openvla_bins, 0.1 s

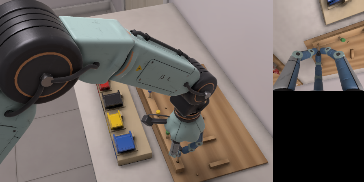R 115 152 819, 0 68 73, 54 -61 57, 8, tips 0 -12 146, 11 6 146, -10 5 147. Base. Camera 794, 0 -69 -73

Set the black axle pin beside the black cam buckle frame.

127 125 126 127 127 127 0 128 128 128 128 128 128 128 128 128 128 128 128
